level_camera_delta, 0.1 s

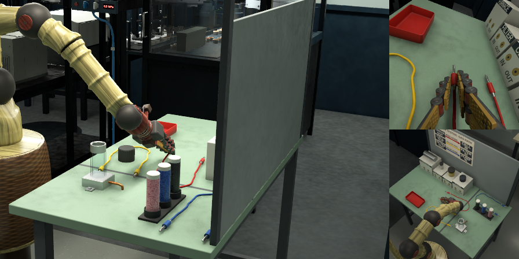R -63 675 1916, 42 59 69, 90 -33 -27, 13. Camera 720, 1 30 95, 100 -4 0

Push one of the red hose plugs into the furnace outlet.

R513469524496519501487
